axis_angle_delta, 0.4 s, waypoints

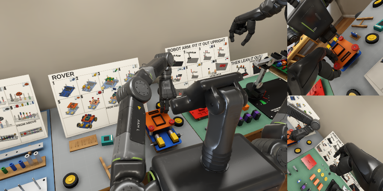R 460 -351 409, 0 0 -100, 91 42 0, 17, tips 15 24 124, 15 69 126, 6 44 74, -10 40 66, -21 40 59. L 482 -49 102, -1 0 -100, 98 -17 -1, 35, tips 15 -22 125, 24 -72 125, 6 -72 125, -10 -40 66, -22 -39 60. Base. Camera -156 249 758, 73 -23 -64, -30 -95 0

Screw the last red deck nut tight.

right position: 0.1 0.0 0.0; gripper: 1.8; thumb: 0.0 0.0 0.1; index: 0.0 -0.1 0.0; middle: 0.0 0.0 0.0; ring: 0.0 0.0 0.0; little: 0.0 0.0 0.1
left position: 0.0 0.0 0.2; rotation: 0.01 0.00 1.00 26.7; gripper: 3.6; thumb: 0.0 0.0 0.0; index: 0.0 0.0 0.0; middle: 0.0 0.0 0.0; ring: 0.0 0.0 0.0; little: 0.0 0.0 0.0
base: 0.0 0.0 0.0
